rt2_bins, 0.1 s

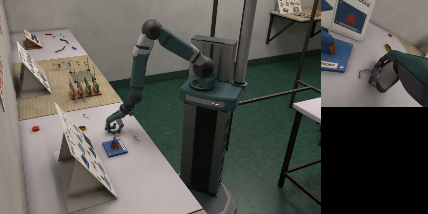R 369 -373 -5, 17 7 -98, 39 -92 0, 0, tips 18 39 105, 20 52 107, 6 43 66. Base. Camera 1541 435 916, -80 -37 -47, -42 91 2

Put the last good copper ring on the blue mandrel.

0 128 128 134 128 128 128 255 128 126 129 128 130 129 128 128 127 128 128 128
